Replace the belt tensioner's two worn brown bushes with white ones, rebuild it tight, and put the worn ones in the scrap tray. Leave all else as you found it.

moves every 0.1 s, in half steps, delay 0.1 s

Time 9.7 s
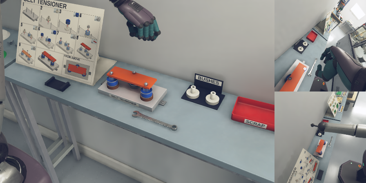C540 R498620463500600500587500452009t517530606i518564608m506544575r490540566l479539560e422547404

R501558497e502556504
R500564496e502560504
R498566496e502562504
R498564496e502562504
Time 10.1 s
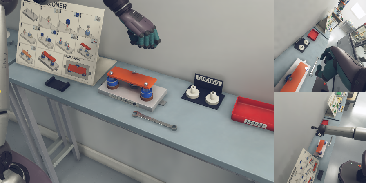C540 R498628463500600500587500452009t517530606i518564608m506544575r490540566l479539560e422554404

R499560498e501562502
R501558497e502562504
R501558497e501562502
R501556497e501562502
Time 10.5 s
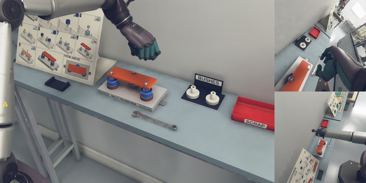C540 R498639463500600500587500452009t517530606i518564608m506544575r490540566l479539560e422563404

R501558497e501562502
R501558497e501560502
R500552496e501558502
R500538496e500552500
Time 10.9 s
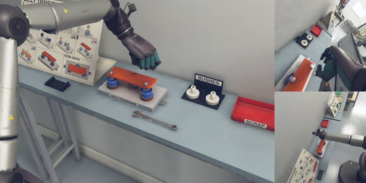C540 R498649463500600500587500452009t517530606i518564608m506544575r490540566l479539560e422575404

Re500534500
R501508497
hold
hold
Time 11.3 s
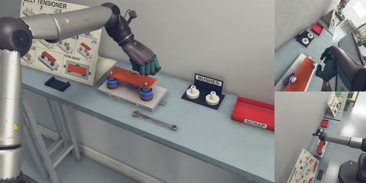C540 R498653463500600500587500452009t517530606i518564608m506544575r490540566l479539560e422579404

hold
hold
hold
R499522498
R499544498
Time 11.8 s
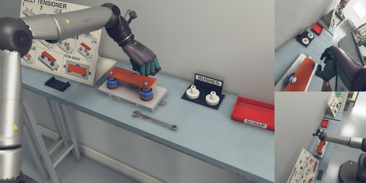C540 R498653463500600500587500452009t517530606i518564608m506544575r490540566l479539560e422579404

R499556498
R499552498
R501540497
R501532497
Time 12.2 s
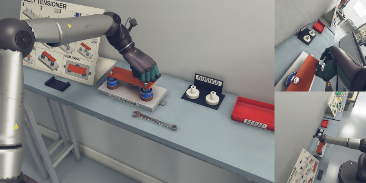C540 R498661463500600500587500451009t517530606i518564608m506544575r490540566l479539560e422581406

R501526497
R501522497
R501518497
R501514497
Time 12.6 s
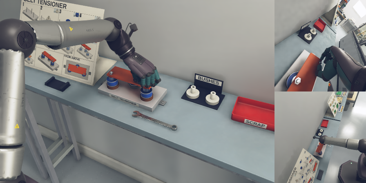C540 R498666463500600500587500452009t517530606i518564608m506544575r490540566l479539560e423582408

hold
hold
hold
R499502498t500505500i500496501
R498498496498498501500
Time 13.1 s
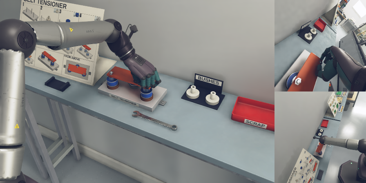C540 R498666463500600500587500451009t517530606i518564607m506544575r490540566l479539560e423582408

R498496496498492501500i500496501
R498498496500482500500t500498500i500496500
R501498497500470500500t500497500i500495500
R501498497500458500500t500500499i500498499
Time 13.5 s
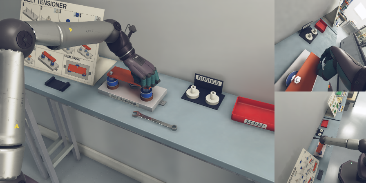C540 R498666463500600500591500458004t517532606i518559608m506543574r490540566l479539560e422581406

R501498497500446500500t501508496i501493495m500500497r500500498l500500498
R499498498500434500500t502515493i503488492r500500497l500500497
R501498497500418500500t502515492i503486491m500500497r500500497
R502498499500404500500t502516492i502485491m500500497r500500497l501500497
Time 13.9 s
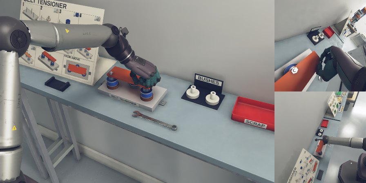C540 R499666463500600499600500491001t516535605i522558607m506544571r490540563l479539557e422576399

R502500499502392499500t503515492i500485491m500500497r500500497
R502500499500386500500m500500497r500500497l501501498
R501502497502388499500m500500497r500500497l500500498
R501502497502394499500m500500497l500500498
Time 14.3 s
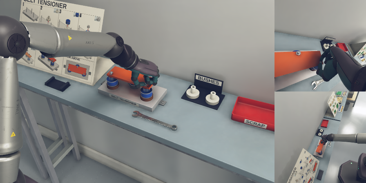C540 R499666463499600499587501550002t516535606i518559608m506544568r490540560l479540555e430571386

R501502497502400499500m500500497r500501497l500500498
R502502499500404500500e621520408
R502502499500402500500m500501498l500501498
R502502499501400502500
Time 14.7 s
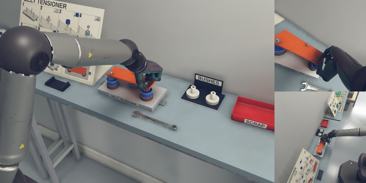C540 R499666463501600498548501588002t516534606i518558608m506544564r491541557l479540552e447572372

R500502500504400503500t504516491m500501498r499501499l500501499
R502500499504402503500
R502500499504418503500
R501500497502438504500r500502499l500501499
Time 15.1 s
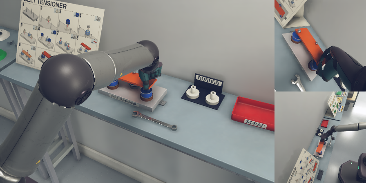C540 R499666464501600499497501600002t517534606i518558608m506545563r490541557l478541551e466583362

R499500498501462502500
hold
hold
hold
